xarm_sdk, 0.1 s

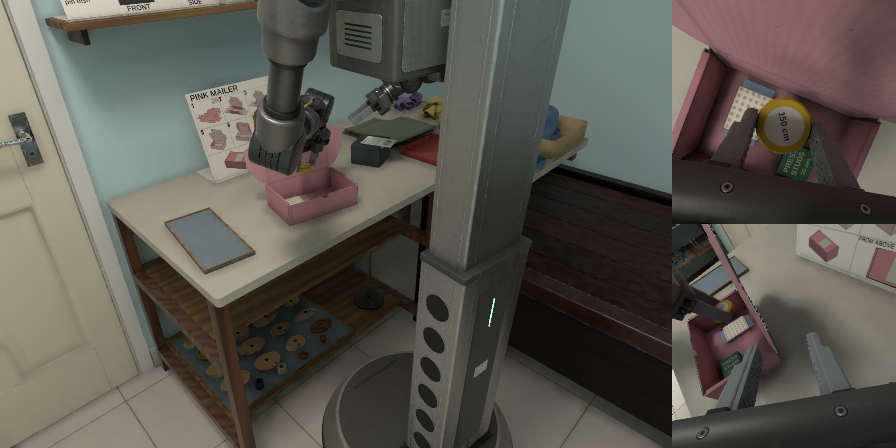R 540 -206 207, 35 77 -53, 88 -46 -9, 44. L 497 17 127, 36 3 -93, 8 -100 0, 50. Base. Camera -575 685 676, 69 -50 -52, -60 -80 -3
right.set_servo_cartesian([540.0, -205.9, 206.5, -170.0, -57.4, 54.0])
right.set_gripper_position(340)
left.set_servo_cartesian([496.5, 17.3, 126.6, -179.7, -21.1, 4.6])
left.set_gripper_position(389)
base.move(0.0, 0.0, 0.0)

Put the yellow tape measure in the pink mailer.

right.set_servo_cartesian([539.8, -205.9, 206.6, -170.0, -57.4, 54.0])
left.set_servo_cartesian([498.4, -29.9, 100.3, -180.2, -20.9, -4.7])
left.set_gripper_position(343)
